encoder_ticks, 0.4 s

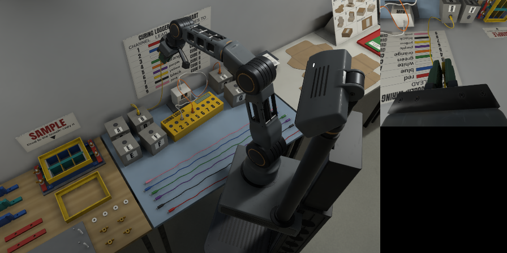R joints 27 12 82 12 59 -8, 543 -208 462, 49 -5 -87, 34 93 14, 11. Torso joints 549. Base. Camera 79 667 1242, 24 -57 -78, -94 -34 -4
2355,2183,2979,2183,2718,1952,11,549,0,0,2048

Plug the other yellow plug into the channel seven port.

2428,2191,2974,2151,2702,1838,0,549,0,0,2048
